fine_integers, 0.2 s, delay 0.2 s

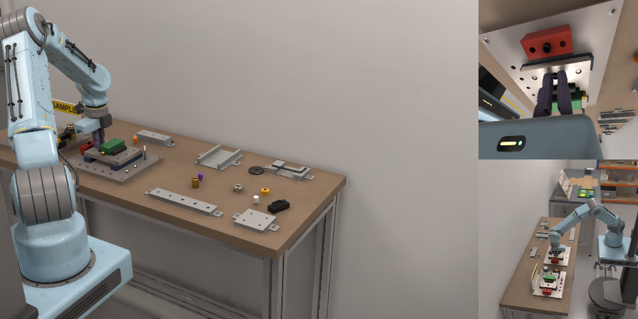R 520 288 56, -1 0 -100, 100 0 -1, 8. Base. Camera -611 -850 743, 78 45 -43, 50 -87 0
51957,28806,5565,-22135,-22221,61,833,0,0,0

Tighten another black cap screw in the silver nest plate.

51984,28593,5469,-26277,-17176,-37,0,1,-2,-1
